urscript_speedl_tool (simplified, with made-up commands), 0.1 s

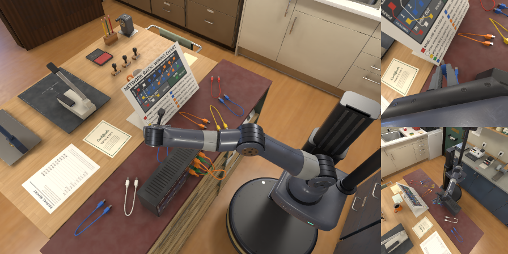R -134 958 666, -4 75 66, 100 -1 7, 13. Base. Camera 2005, 0 82 58, 100 0 0

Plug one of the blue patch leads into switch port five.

speedl(in_tool([0.095, 0.040, -0.124, 0.06, 0.08, -0.01]), a=5)
rq_move(255)
set_base([0.000, 0.000, 0.00])
